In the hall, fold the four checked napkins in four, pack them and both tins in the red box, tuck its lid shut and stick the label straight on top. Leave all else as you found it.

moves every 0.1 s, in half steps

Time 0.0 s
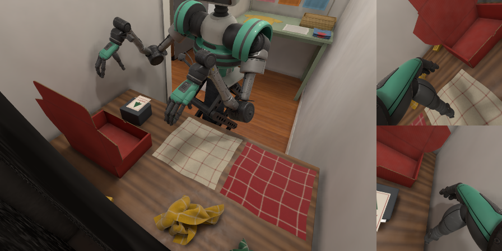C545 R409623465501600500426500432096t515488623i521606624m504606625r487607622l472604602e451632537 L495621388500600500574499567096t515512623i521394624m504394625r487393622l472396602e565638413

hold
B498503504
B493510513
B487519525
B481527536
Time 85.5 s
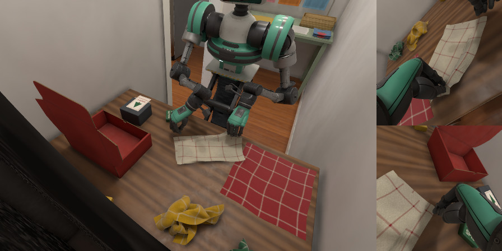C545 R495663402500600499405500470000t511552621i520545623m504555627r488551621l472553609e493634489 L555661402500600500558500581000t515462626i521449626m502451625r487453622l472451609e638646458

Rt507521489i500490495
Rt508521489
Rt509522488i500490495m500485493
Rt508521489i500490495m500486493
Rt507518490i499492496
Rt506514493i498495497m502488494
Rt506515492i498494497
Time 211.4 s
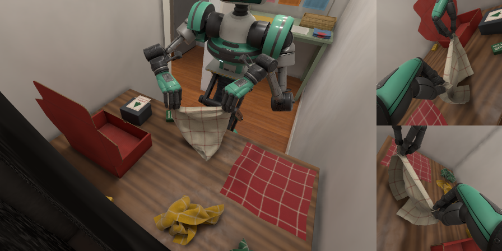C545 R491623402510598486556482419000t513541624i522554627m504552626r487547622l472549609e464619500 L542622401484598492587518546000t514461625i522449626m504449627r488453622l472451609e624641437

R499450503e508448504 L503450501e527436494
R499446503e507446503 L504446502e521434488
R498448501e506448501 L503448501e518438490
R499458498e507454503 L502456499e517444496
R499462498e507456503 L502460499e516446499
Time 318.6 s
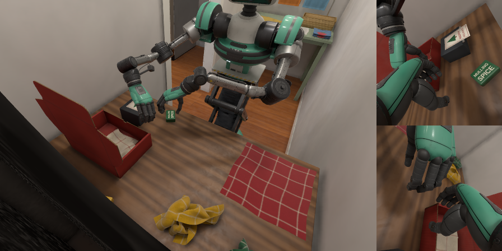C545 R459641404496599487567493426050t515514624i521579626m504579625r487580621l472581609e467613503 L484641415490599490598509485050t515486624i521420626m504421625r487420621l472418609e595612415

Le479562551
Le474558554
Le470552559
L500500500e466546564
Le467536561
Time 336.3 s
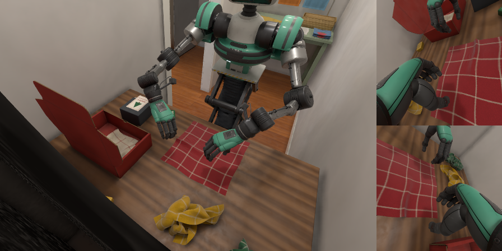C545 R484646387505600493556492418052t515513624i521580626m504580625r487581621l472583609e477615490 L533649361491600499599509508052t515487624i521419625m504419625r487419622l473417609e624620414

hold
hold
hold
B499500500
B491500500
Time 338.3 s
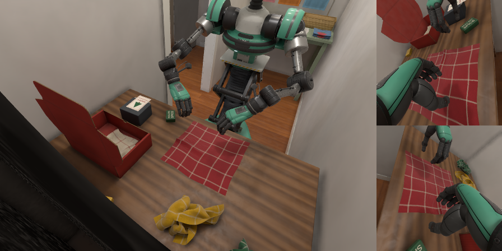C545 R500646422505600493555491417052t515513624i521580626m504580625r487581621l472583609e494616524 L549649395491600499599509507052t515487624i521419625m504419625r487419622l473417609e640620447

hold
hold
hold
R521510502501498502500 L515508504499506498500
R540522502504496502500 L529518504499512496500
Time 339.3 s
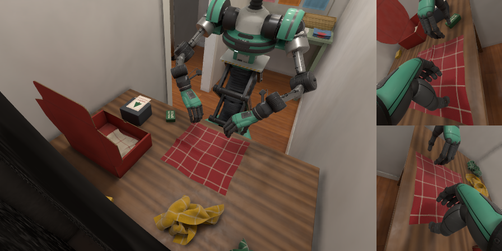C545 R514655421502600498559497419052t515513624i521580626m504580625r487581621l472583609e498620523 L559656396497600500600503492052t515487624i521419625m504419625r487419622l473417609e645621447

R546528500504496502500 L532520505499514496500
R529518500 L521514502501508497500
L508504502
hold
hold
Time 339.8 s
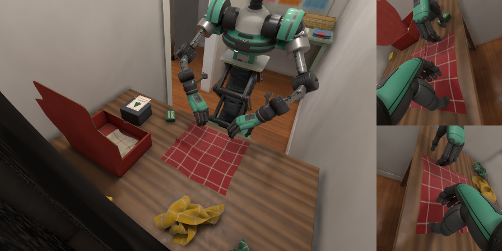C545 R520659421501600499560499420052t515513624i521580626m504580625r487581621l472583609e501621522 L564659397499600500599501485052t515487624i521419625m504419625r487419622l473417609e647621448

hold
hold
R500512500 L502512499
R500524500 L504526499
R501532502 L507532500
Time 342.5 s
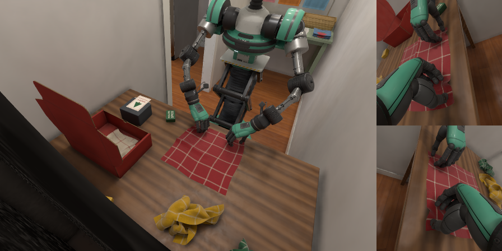C545 R523671419501600499560499420029t514521625i521565625m504564625r487565621l472569609e505624520 L562672397500600500599500485029t515478624i521434625m504435625r487437622l473431609e644624450

Rt501506500i500496500m500495500r500495500l501494500 Lt500494500i500505500m500505500r500506500l500505500
R501506497t501506500i500496500m500495500r500495500l501494500 Lt500494500i500505500m500505500r500506500l500505500
Rt500506500i500496500m500495500r500495500l500494500 Lt501493500i500505500m500505500r500506500l500505500
Rt500507500i500496501m500495500r500495500l500495500 Lt501493500i500506500m500506500r500506500l500505500
Rt500507500i500496501m500495500r500495500l500494500 Lt501492500i500506500m500506500r500506500l500505500
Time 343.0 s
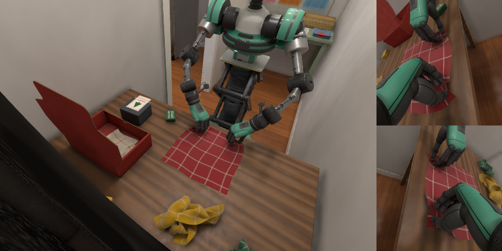C545 R523671418501600499560499420015t515528625i521559626m504556626r487557621l472560609e506623519 L562671397500600499599500485016t515472625i521441626m504443626r487446622l472440609e643624450

Rt500507500i500494500m500494500r500495500l500494500 L500506500t500492499i500506499m500506499r500506499l500505500
Rt500507499i500492499m500494499r500495500l500494500 Lt500492499i500507499m500506499r500505499l500506500
Rt500508500i500492499m500494500r500495500l500494500 Lt500493500m500505500l500506500
R498506501t501507500i499492499r500495500l500495500 Lt500494500i500506499m500505500l500506500
Rt501506500i499493498r500496500 Lt500497500i500506499
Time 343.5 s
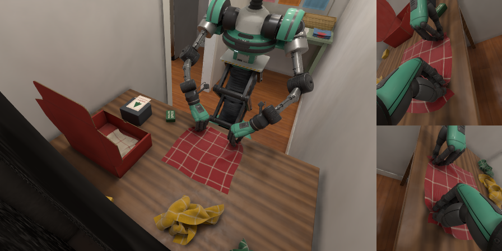C545 R523671418501600499560499420000t515537625i521551626m503549626r487549622l472551610e506623519 L561671397499600499599501485002t515465626i521448626m504450626r487453621l472449610e643624450

Rt500508499 Lt500498499i500505499m500502499
Rt500509499 Lt500490497i499503499m500503498
Lt501485496i499504498m500504498
Rt501508497i500497499m501497498 Lt501483495i499504498m501505498
R500502500t502512495i500495498m501495497 L502502499m501505498
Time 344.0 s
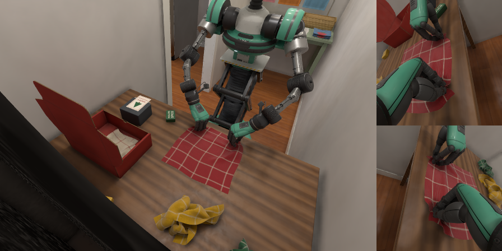C545 R523671418501600499560499420000t514540626i521549625m504549626r487547622l472549610e506623519 L561671398499600499599501485000t515465625i521451625m504450626r487453621l472451609e643624450

R500498500t502513495i499494498 L503498498i499505498
R500494500 L503496498
R498490501 L502492499
R498490501i499492497 L501488502
R500486500 L501484502
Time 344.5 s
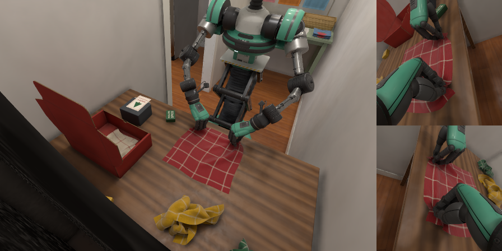C545 R523670418501600499560499420000t514543624i521550626m504547625r487547622l472549610e505623519 L562670397500600500599500485000t514464625i520451625m504452625r487453621l472451609e644624450

R500478500 L500478500
R500468500 L500468500
R500464500 L500464500
R500464500 L500464500
R500464500t501500500i500498499m500501500r500502500 L498464501
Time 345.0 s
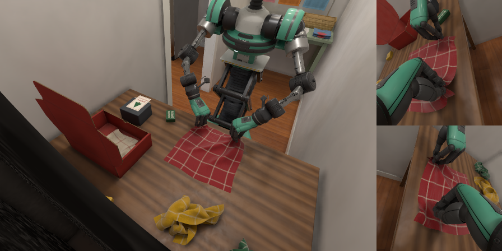C545 R523662418501600499560499420000t514543624i521550626m504547625r487547622l472549610e504621519 L562662397500600500599500485000t514464625i520451625m504452625r487453621l472451609e645622448

R501468502i500499500m500503500r500504500l500503500 L501468502
R501480502t501502500 L500480500
Rt501505499i499497499
Rt501506498m500500499
Rt501504498
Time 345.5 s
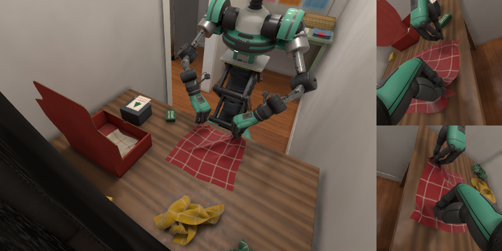C545 R523658418501600499560499420000t514544624i521552626m504550625r487551622l472552610e503620519 L562658397500600500599500485000t514464625i520451625m504452625r487453621l472451609e645621447

Rt501504498
Rt502507498i500494498m500499500
Rt502508498
hold
Rt501505498i499495498
Rt501503499i499496499
Rt501504498
Rt501505498i499495498
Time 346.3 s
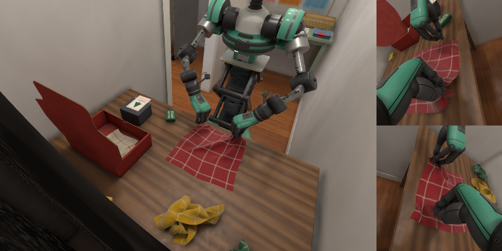C545 R523658418501600499560499420000t514544624i521552626m504550625r487551622l472552610e503620519 L562658397500600500599500485000t514464625i520451625m504452625r487453621l472451609e645621447

hold
Rt501506498
Rt502508498i500494498m500499499
hold
hold
Rt501505498i499495498
hold
hold
Rt502507498i499494498
hold
hold
Rt501506498
Rt501505498i499494498
hold
hold
Rt502506498
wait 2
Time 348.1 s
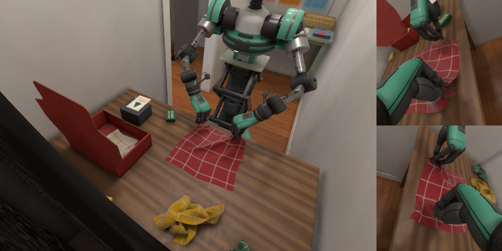C545 R523658418501600499560499420000t514544624i521552626m504550625r487551622l472552610e503620519 L562658397500600500599500485000t514464625i520451625m504452625r487453621l472451609e645621447

R512508499500496500500t502505498i500495498m501500500r500501500l500502500 L499506503
R522516497500494500500t501494500i500507501m500509501r500510501l499510501 L498512501
R528520498500494500500t501479501i501521501m499520502r500523501l498520501 L498516501
R526518499500494500500t501474501i501529500m500531502r500526500l501527499 L498514501
R526520499500494500500t500475500i499518499m500520499r501516499 L497514502
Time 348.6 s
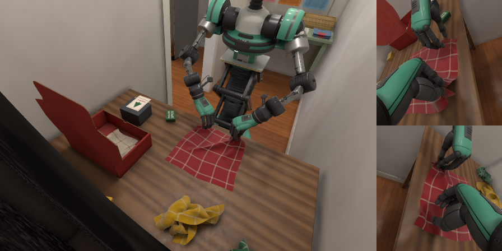C545 R529662418501600500564499423038t515523625i522576627m503576627r487576622l471577610e505621518 L561661398500600500599500485000t514464625i520451625m504452625r487453621l472451609e645621448

R525518497498494501500i499510498m501511498r501510499l501511499 L497512502
R516512499l500504500 L497508502
Rr500503500
Ri500501500 L500500500
hold
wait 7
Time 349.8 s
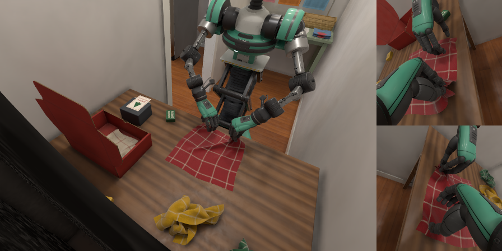C545 R532664417500600499566499425054t515512624i521581625m504581625r488582622l472584610e507622517 L561663398500600500599500485000t514464625i520451625m504452625r487453621l472451609e644622448

R500518500
R500536500
R501534502
R500520500
R500514500
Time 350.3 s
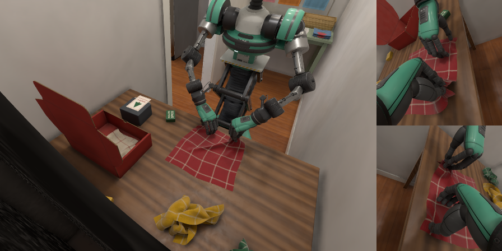C545 R531670417500600499566499425054t515512624i521581625m504581625r488582622l472584610e508624517 L561663398500600500599500485000t514464625i520451625m504452625r487453621l472451609e644622448

R500512500
hold
hold
hold
Rt500506500i500495500m500495500r500495500l501496500
hold
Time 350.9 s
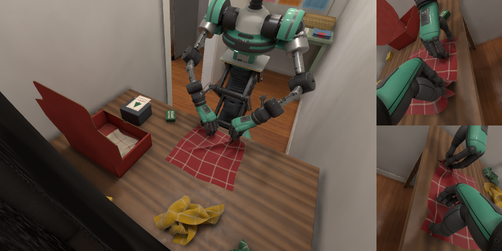C545 R532671417500600499566499425053t515512624i521580625m504580625r488581622l472583610e509624517 L561663398500600500599500485000t514464625i520451625m504452625r487453621l472451609e644622448

Ri500495500m500495500r500495500l500496500
Rt500505500i500495500m500496500r500495500l500497500
R500506500i500495500m500496500r500495500l500497500 L500500500
Rt501505500i500495500m500496500r500495500l500496500
Ri500495500m500496500r500495500
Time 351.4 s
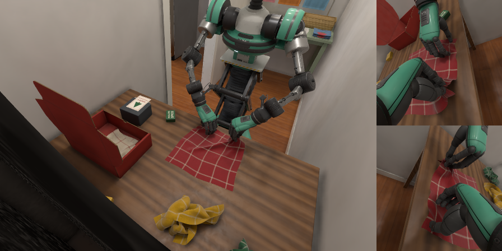C545 R531671417500600499566499425041t514516624i521572625m504572625r488572622l472577610e509624517 L561663398500600500599500485000t514464625i520451625m504452625r487453621l472451609e644622448

Rt501505500i500495500m500496500r500495500l500496500
Rt500505500i500495500m500496500r500494500l500496500
Rt500505500i500495500m500496500r500494500l500496500
Rt500506500i500495500m500496500r500494500l500496500
Rt501506500i500495500m500496500r500494500l500495500
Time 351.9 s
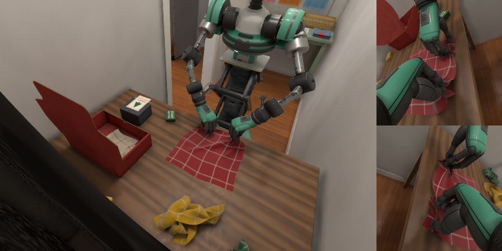C545 R532671417500600499566499425031t514519624i521564625m504566625r488563622l472571610e509624517 L561663398500600500599500485000t514464625i520451625m504452625r487453621l472451609e644622448

Rt501506500i500495500m500496500r500494500l500495500
Rt501507500i500495500m500496500r500494500l500494500
Rt501507500i500494500m500496500r500494500l500494500 Li500505498
Rt501507500i500494500m500496501r500494500l500494500
Rt500508500i500494500m500496501r500494500l500494500
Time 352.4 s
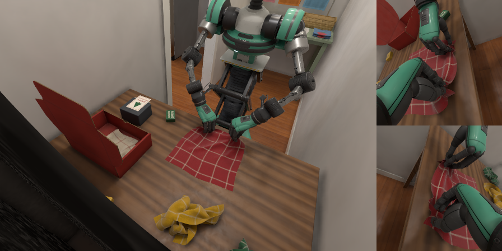C545 R532671417500600499566499425018t515526625i521556626m504560625r488553622l472561610e509624517 L561663398500600500599500485000t514464625i521451625m504452625r487453621l472451609e644622448

Rt500508500i500493500m500495500r500494499l500494500
Rt500508499i500493498m500494499r500495499l501494500
Rt501509499i500493498m500494499l501494500
Rt501509499m500495500l500494499
Rt501503500m500495500
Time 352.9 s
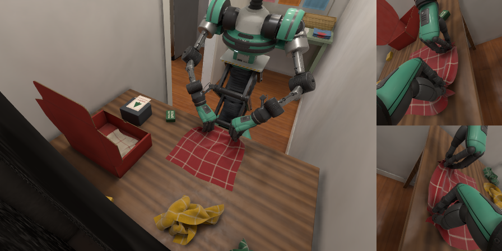C545 R532671417500600499566499425002t513533625i521548625m504552625r488547621l472551609e509624517 L561663398500600500599500485000t514464625i521451625m504452625r487453621l472451609e644622448

Rm500495500l500497500
Rt502508498i499497499m500499499
Rt502513497i499494498m500499498
Rt503516496i499493497m500498498
hold
Rt503514496
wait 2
R499502503 L500498500
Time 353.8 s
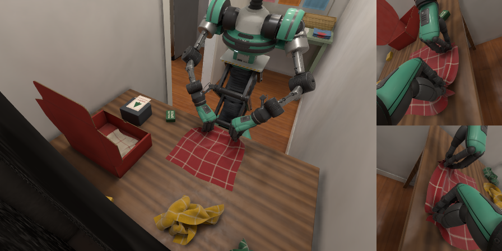C545 R532671417500600499566499425000t513535625i521549625m504551626r488547621l472549609e509624517 L561663398500600500599500485000t514464625i521451625m504452625r487453621l472451609e644622448

R499496503 L498496501
R498490501 L498496501
R498486501 L499496503
R498484501 L501494504
R498484501 L501494504
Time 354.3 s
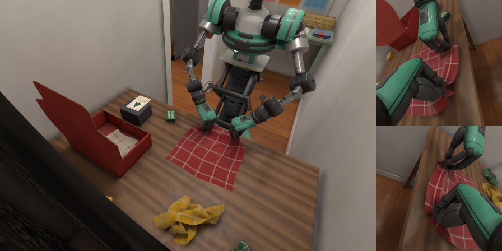C545 R531669418500600499566499425000t513535625i521549625m504551626r488547621l472549609e508624518 L561662398500600500599500485000t514464625i521451625m504452625r487453621l472451609e644622448

R497478502500502500500 L499490503501500502500
R495472503500506500500e485492506 L499486503
R493468505499506498500 L502482503501498502500
R493468505499506498500 L502480503499496503500
R493466505499508498500 L502482503
